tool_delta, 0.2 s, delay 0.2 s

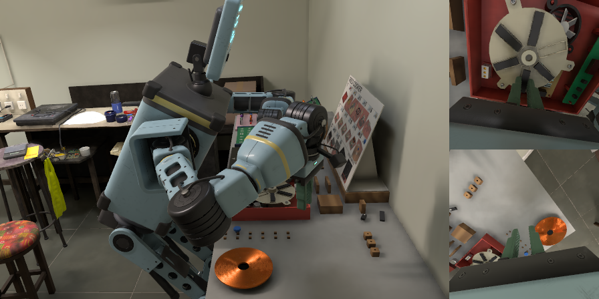R 156 477 764, 0 100 0, -57 -1 -82, 21. L 116 603 1140, -1 100 0, -100 -1 8, 13. Base. Camera 673, -3 39 92, 100 7 0

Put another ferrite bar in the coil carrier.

L500499514501499500488
